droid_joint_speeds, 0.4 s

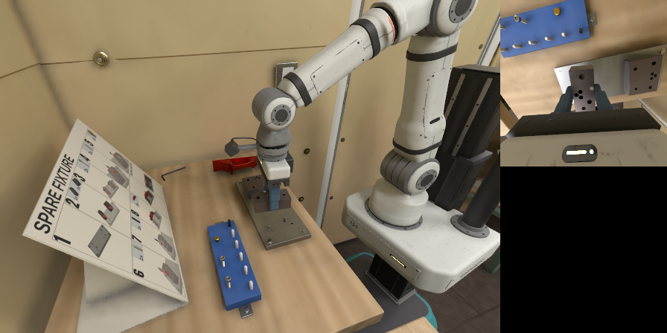R joints 9 7 114 -1 59 7, 476 -71 96, -1 -1 -100, -28 -96 1, 39. Torso joints 399. Camera 722 318 473, -38 -76 -53, -89 46 -2

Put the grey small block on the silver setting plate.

[-0.08, -0.02, 0.20, 0.00, -0.20, -0.12, 0.75, 0.000]
